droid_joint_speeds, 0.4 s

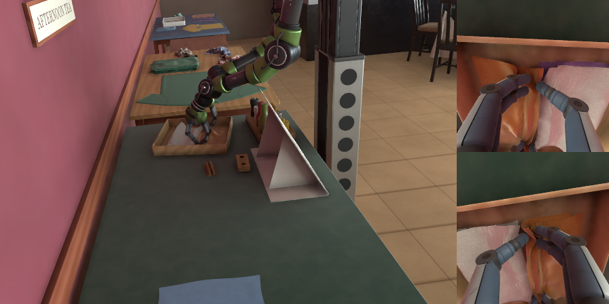R joints -9 -12 82 -25 -36 -142, 415 -195 32, -1 0 -100, -97 23 1, 10, tips 0 -16 145, 12 12 146, -12 11 146. L joints -35 6 64 -24 -35 -142, 459 -14 32, -1 0 -100, 97 -23 -1, 9, tips 0 14 144, 12 -12 146, -12 -13 146. Torso joints 840. Base. Camera 460 1632 743, -7 -90 -42, -99 10 -7

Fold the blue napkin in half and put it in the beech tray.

[0.02, 0.04, -0.03, 0.03, 0.00, -0.04, 0.86, 0.000, 0.000, 0.000, 0.000, -0.004, -0.001, 0.000, -0.003, 0.001, 0.02, 0.04, -0.04, 0.02, 0.00, -0.03, 0.86, 0.000, 0.000, 0.000, 0.000, 0.003, 0.002, 0.000, 0.000, 0.000, 0.000, 0.000, 0.000, 0.000]
